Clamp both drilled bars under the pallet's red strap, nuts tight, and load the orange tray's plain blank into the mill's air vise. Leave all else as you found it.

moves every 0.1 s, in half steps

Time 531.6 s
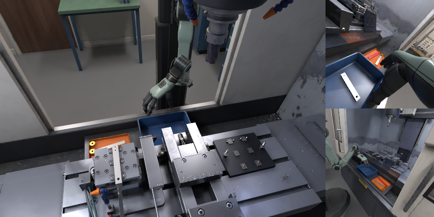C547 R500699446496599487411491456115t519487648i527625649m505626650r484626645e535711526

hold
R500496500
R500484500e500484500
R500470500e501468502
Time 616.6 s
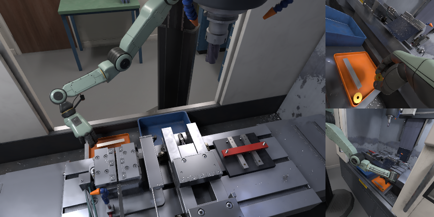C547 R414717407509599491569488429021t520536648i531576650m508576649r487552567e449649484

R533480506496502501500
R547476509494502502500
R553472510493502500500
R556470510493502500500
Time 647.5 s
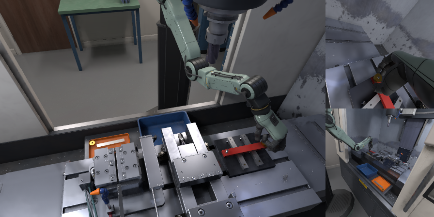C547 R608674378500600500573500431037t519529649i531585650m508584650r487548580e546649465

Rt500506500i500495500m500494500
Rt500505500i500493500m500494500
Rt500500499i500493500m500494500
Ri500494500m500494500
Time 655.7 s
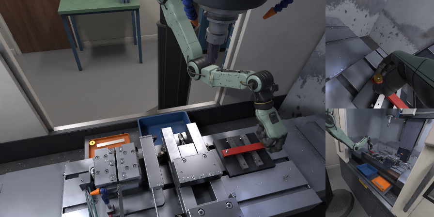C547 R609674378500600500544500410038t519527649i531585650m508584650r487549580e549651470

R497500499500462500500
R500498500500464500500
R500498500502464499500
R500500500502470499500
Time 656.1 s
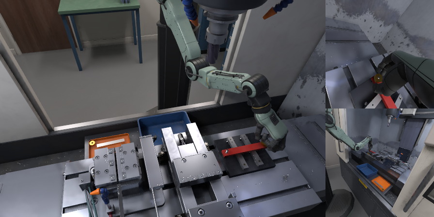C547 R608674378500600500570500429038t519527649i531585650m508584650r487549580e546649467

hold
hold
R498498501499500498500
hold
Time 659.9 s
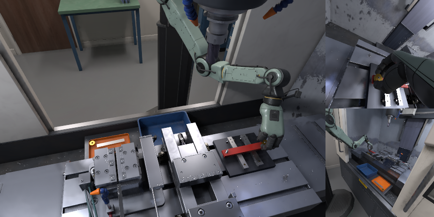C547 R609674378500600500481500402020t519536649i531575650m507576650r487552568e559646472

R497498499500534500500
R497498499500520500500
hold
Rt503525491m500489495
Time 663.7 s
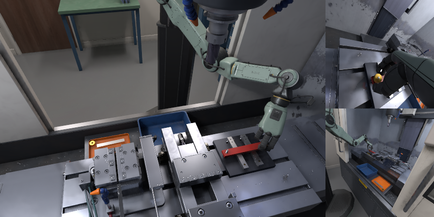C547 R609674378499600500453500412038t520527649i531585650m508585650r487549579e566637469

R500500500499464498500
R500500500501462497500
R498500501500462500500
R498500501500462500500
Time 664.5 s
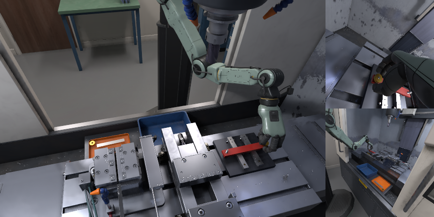C547 R609674378500600500510500400038t520527649i531585650m508585650r487549579e555649472

R497500499502462499500
R500500500500464500500
R500500500500464500500
R498500501502462499500
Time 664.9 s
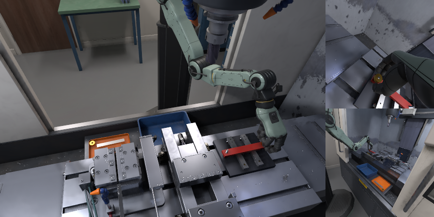C547 R609674378499600500538500408038t520527649i531585650m508585650r487549579e551651471

R500500500501462497500
R499500498499464498500
R498500501500464500500
R498498501502464499500
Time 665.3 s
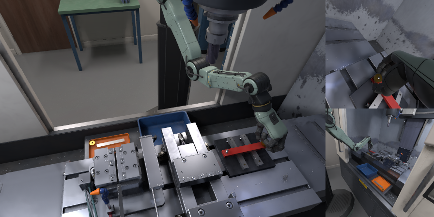C547 R609674378500600499563500422038t520527649i531585650m508585650r487549579e547650468

R500500500502464499500
R499500498500478500500
R500498500502492499500
hold
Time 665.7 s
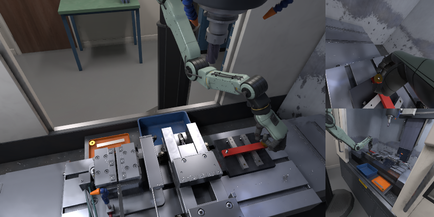C547 R609674378500600500574500432038t520527649i531585650m508585650r487549579e546649466

hold
Rt500502500i500499500m500498500
Rt500505500i500495500m500495500
Rt500505500m500495500
Rt500505500i500495500m500495500
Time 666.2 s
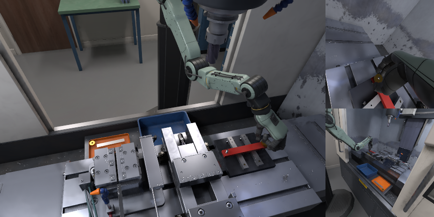C547 R609674378500600500573500432030t520531649i531581650m508581650r487549579e546648465

Rt500504500i500495500m500495500
Rt500504500i500495500m500495500
Rt500499500i500495500m500500499
Rt500501500i500499500m500498500
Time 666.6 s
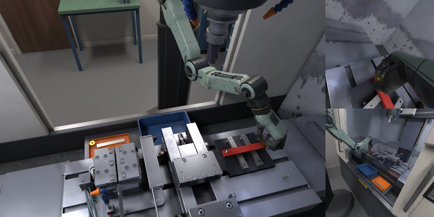C547 R609674378500600500573500432024t520533649i531576650m508578650r487549579e546648465

Rt501512497i499495499m500493498r500500499
Rt502523493i498491497m499488496r500500496
Rt502524492i498489496m499488495
R499500498500502500500i498489496m499487495r500500496
R499500498500516500500r500500497
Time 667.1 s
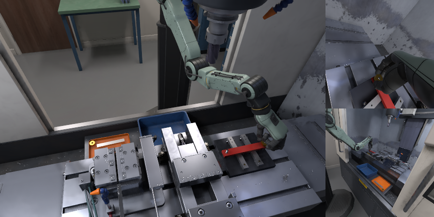C547 R609674378500600501572500430020t520536648i531574650m508577650r487549575e546649466

R497500499498530501500t501524492i498489496r500500497
R497500499498536501500i498489497m500487495r500501497
R496500498500538500500t502522493i498490497r500501497
R496500498500538500500r500501497
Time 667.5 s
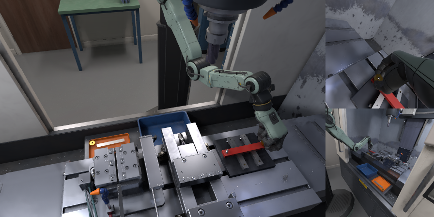C547 R609674378501600500550500414020t519536648i531574650m508577650r487550571e548651469

R497502499500538500500t503526491i498488496m499485494r500501497
R496502498501538502500t503529490i498487495m499484493
R496500498499538503500t504532488i498485494m499482492r500501498
R496500498498524501500i497486495r500501499
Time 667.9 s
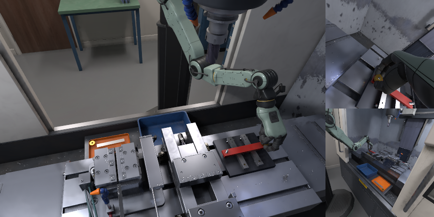C547 R609674378500600500525500403019t518536648i532572649m508577650r487551568e552651471

hold
R494500499501502502500t506532488
hold
R494500499500502500500
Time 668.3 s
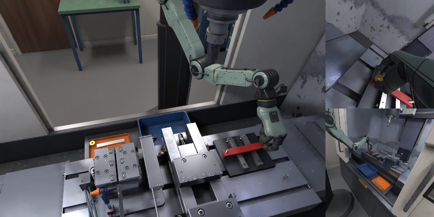C547 R609674378500600500524500403019t517536648i531573649m508577650r487551567e552651472

R494500499500516500500
R494500499500530500500
R494500499501538502500
R494500499501540502500t508532488
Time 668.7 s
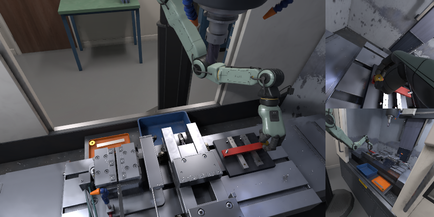C547 R609674378500600500501500400019t516537648i531573649m508577650r487551567e555649472

R493500497501540502500
R493500500500538500500
R494500499500538500500
R494500499501538502500t511532488i497485495
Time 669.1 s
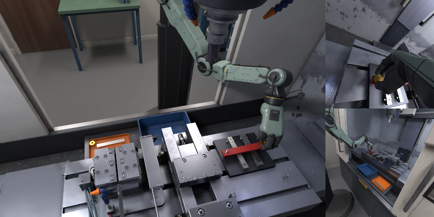C547 R609674378501600500473500404019t515536648i531573649m509576650r487551567e560645472

R496500501501526502500
hold
Rt513532488
hold
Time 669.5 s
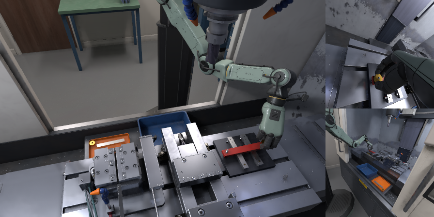C547 R609674378501600500466500406019t515537648i532573650m509576650r487551567e562643471

R496500501501504502500t514533488
R496500501501516502500
R496500501501530502500
R496500501500538500500t515533487
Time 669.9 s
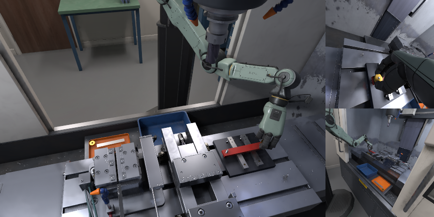C547 R609674378500600500453500412019t515536648i532573650m509576650r487551567e564640470

R496500501500540500500
R497500499501526502500
hold
R497500499t517533487i496484493m499485493
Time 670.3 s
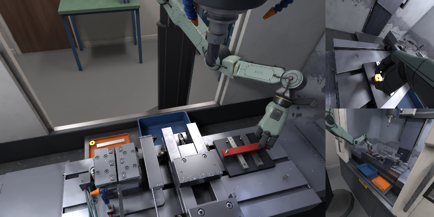C547 R609674378500600500441499419018t515537648i532573650m508575649r487551567e568634468

hold
Rt515527491i496487495m499488495
Rt506510498i498495499m500495499
Rt500499500i500500501m501500500
Ri500501500m500501500
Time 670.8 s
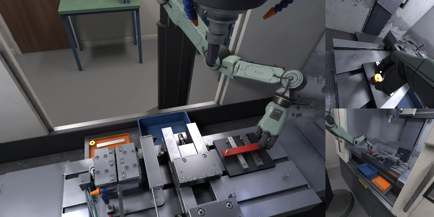C547 R608674378500600500441499419021t514535648i533575650m508575650r487551567e568634468

Rt500500499m500501500
Rt501500500i500501500m500502500
Rt501499500i500502500m500503500
R501500502t502495500i499507500m500506500r500499503
Rt504492500i499509500m500508500r500499506
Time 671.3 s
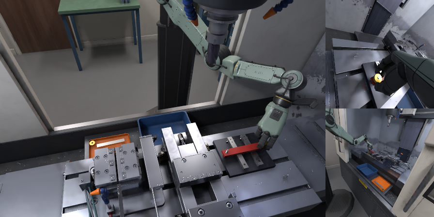C547 R608674378500600500440500420028t515532648i532578650m508579650r487551568e568634468

Rt504494500i499507500m500506500r500499506
Rt503498500i499503500r500499507
Rr500499506
R499498498r500499505
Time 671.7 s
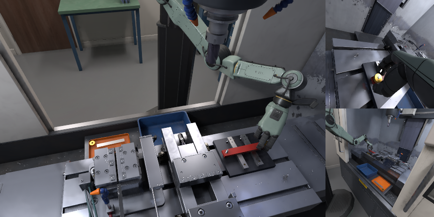C547 R609675378500600500440500420039t519526648i531585650m508585650r487549576e568634468

R499498498500496500500
R500500500500488500500
R498500501500484500500
R498500501500482500500
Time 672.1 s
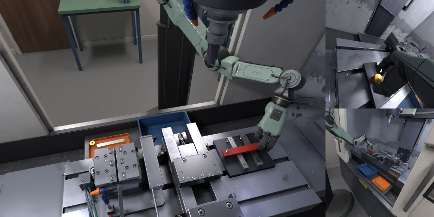C547 R608674378499600500446500416039t519527648i531585650m508585650r487549579e566636469

R500498500502480499500
R500496500499480498500
R498480504499482498500
R493462507496484498500
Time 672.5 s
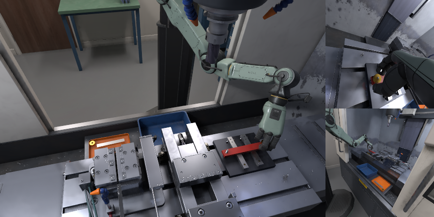C547 R608672378500600500460500409039t519527648i531585650m508585650r487549580e564641471

R481464518491490494500
R471478532486498490500
R464486539482500488500
R459488543479502488500
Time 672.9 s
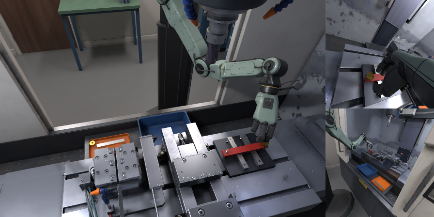C547 R603666384507599489464492407039t519527648i531585650m508585650r487549580e557653478

R457488547477504487500
R453486552475506485500
R448484558474506484500
R440484561471508483500
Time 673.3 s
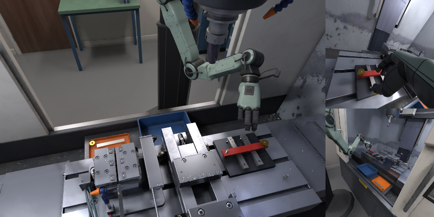C547 R595663393516595472460480411039t519527648i531585650m508585650r487549580e547668492

R427488563473508485500
R414492559476504490500
R403498550481500496500
R398506539486496505500
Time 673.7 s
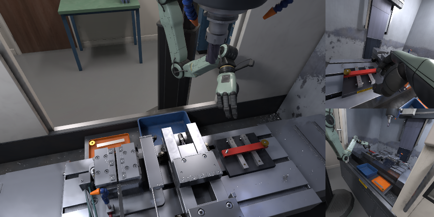C547 R575660407523585452455466418039t519527648i531585650m508585650r487549580e530680510

R396514525494494512500
R396518518499490516500
R397518513501488519500
R396518511500488522500
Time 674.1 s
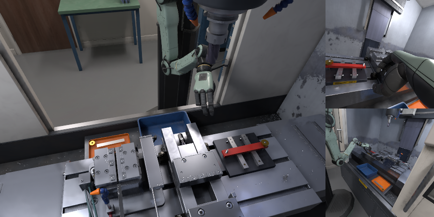C547 R552663412518586451466459415039t519527648i531585650m508585650r487549580e516684523

R398520510499486523500
R398520510499486523500
R402518509499488520500
R406518509499488520500
